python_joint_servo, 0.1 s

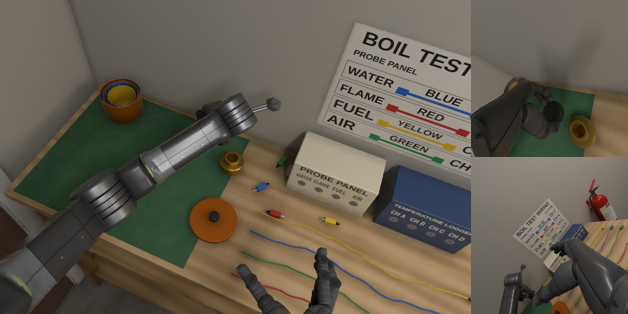R joints 42 3 -41 137 0 -90 113, 414 59 358, 43 89 -18, 90 -44 -3, 96, tips 15 -12 123, 21 106 124, 4 106 125, -13 107 122, -28 104 102. L joints 60 30 -30 60 6 -99 74, 607 451 103, 0 0 -100, -25 -97 0, 40, tips 15 -19 124, 25 -74 125, 5 -74 125, -10 -42 56, -22 -42 51. Torso joints 329. Base. Camera 218 -16 887, 40 40 -82, 78 -62 7
right.servo_j([0.738, 0.051, -0.718, 2.398, -0.007, -1.571, 1.975])
right.gripper.move(0.096)
right.move_thumb(0.015, -0.012, 0.123)
right.move_index(0.021, 0.106, 0.124)
right.move_middle(0.004, 0.106, 0.125)
right.move_ring(-0.013, 0.107, 0.122)
right.move_little(-0.028, 0.104, 0.102)
left.servo_j([1.043, 0.518, -0.523, 1.041, 0.097, -1.736, 1.291])
left.gripper.move(0.040)
left.move_thumb(0.015, -0.019, 0.124)
left.move_index(0.025, -0.074, 0.125)
left.move_middle(0.005, -0.074, 0.125)
left.move_ring(-0.010, -0.042, 0.056)
left.move_little(-0.022, -0.042, 0.051)
torso.move(0.329)
base.move(0.000, 0.000, 0.000)

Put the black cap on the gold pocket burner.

left.servo_j([1.096, 0.431, -0.531, 0.925, 0.027, -1.801, 1.432])
left.gripper.move(0.025)
left.move_thumb(0.019, -0.058, 0.110)
left.move_index(0.022, -0.053, 0.119)
left.move_middle(0.005, -0.054, 0.118)
left.move_ring(-0.011, -0.042, 0.056)
